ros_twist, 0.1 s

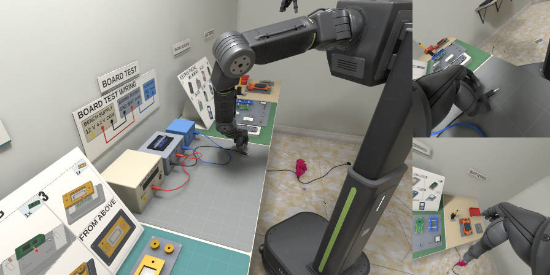R 560 -97 518, 0 0 -100, 100 0 0, 81, tips 13 -10 103, 18 89 104, 3 89 105, -11 90 102, -24 88 86. L 243 354 19, -18 -11 -98, -51 86 0, 10, tips 14 -23 90, 15 -56 91, 5 -37 63, -8 -34 56, -18 -33 51. Base. Camera -430 884 596, 76 -39 -52, -47 -89 -1

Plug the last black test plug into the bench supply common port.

right_twist: {linear: {x: 0.000, y: 0.000, z: 0.000}, angular: {x: 0.00, y: 0.00, z: 0.00}}
right_gripper: {position: 0.081}
right_thumb: {thumb_x: 0.000, thumb_y: 0.000, thumb_z: 0.000}
right_index: {index_x: 0.000, index_y: 0.000, index_z: 0.000}
right_middle: {middle_x: 0.000, middle_y: 0.000, middle_z: 0.000}
right_ring: {ring_x: 0.000, ring_y: 0.000, ring_z: 0.000}
right_little: {little_x: 0.000, little_y: 0.000, little_z: 0.000}
left_twist: {linear: {x: -0.002, y: 0.002, z: -0.029}, angular: {x: 0.00, y: 0.00, z: 0.00}}
left_gripper: {position: 0.011}
left_thumb: {thumb_x: 0.000, thumb_y: 0.000, thumb_z: 0.000}
left_index: {index_x: 0.000, index_y: 0.000, index_z: 0.000}
left_middle: {middle_x: 0.000, middle_y: 0.000, middle_z: 0.000}
left_ring: {ring_x: 0.000, ring_y: 0.000, ring_z: 0.000}
left_little: {little_x: 0.000, little_y: 0.000, little_z: 0.000}
cmd_vel: {linear: {x: 0.000, y: 0.000}, angular: {z: 0.00}}
